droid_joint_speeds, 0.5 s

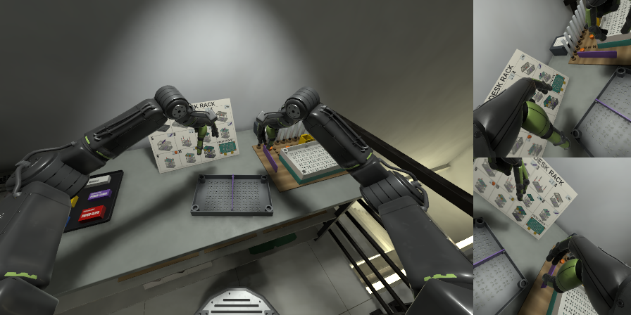R joints 68 28 -48 92 52 -86 25, 580 -109 226, 0 0 -100, 92 39 0, 24, tips 15 27 124, 23 66 125, 6 66 125, -10 40 66, -21 40 59. L joints 80 34 -67 91 63 -76 31, 583 109 227, -1 0 -100, -92 39 1, 96, tips 15 12 123, 23 -106 124, 6 -106 125, -10 -40 66, -21 -39 60. Torso joints 381. Base. Head 0 43. Camera 107 0 595, 73 0 -68, 0 -100 0

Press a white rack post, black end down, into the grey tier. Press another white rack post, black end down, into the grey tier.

[0.00, 0.01, 0.01, -0.01, 0.01, 0.01, -0.01, 0.75, 0.000, 0.000, 0.000, 0.000, 0.000, 0.000, 0.000, 0.000, 0.000, 0.000, 0.000, 0.000, 0.000, 0.000, 0.000, 0.00, -0.02, -0.01, -0.02, -0.01, 0.00, 0.00, 0.00, 0.000, 0.000, 0.000, 0.000, 0.000, 0.000, 0.000, 0.000, 0.000, 0.000, 0.000, 0.000, 0.000, 0.000, 0.000, 0.000, 0.025, -0.068, 0.051, 0.00, 0.00]
